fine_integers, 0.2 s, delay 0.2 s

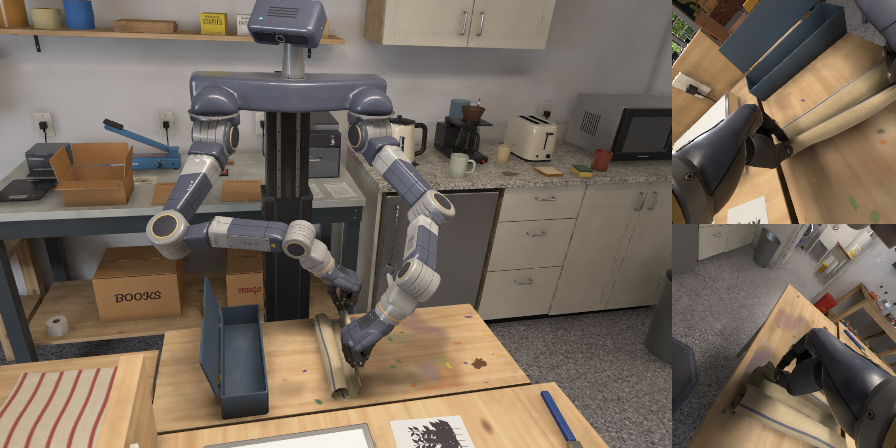R 388 85 71, 0 1 -100, 1 100 1, 0, tips 16 39 123, 18 53 125, 7 45 63, -10 43 56, -22 42 51. L 582 72 64, 0 5 -100, 1 100 5, 0, tips 15 -41 124, 17 -55 125, 7 -45 63, -10 -43 56, -22 -42 51. Base. Camera 1335 -173 777, -87 21 -44, 21 98 5
38817,8450,7076,216,31404,213,0,1585,3862,12339,1756,5258,12472,687,4492,6316,-1022,4307,5598,-2201,4215,5120,58189,7236,6419,-172,-31393,-714,0,1512,-4139,12390,1661,-5546,12504,665,-4478,6302,-1005,-4294,5580,-2182,-4197,5055,0,0,0

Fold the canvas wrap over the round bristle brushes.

38740,4057,8553,245,31368,908,0,1634,4665,12054,1862,4409,12128,666,4468,6334,-1045,4274,5545,-2138,4137,5148,58168,3453,7553,-193,-31296,-2985,0,1597,-5086,12075,1784,-4563,12142,662,-4424,6318,-1056,-4248,5633,-2142,-4199,5049,-1,-8,2
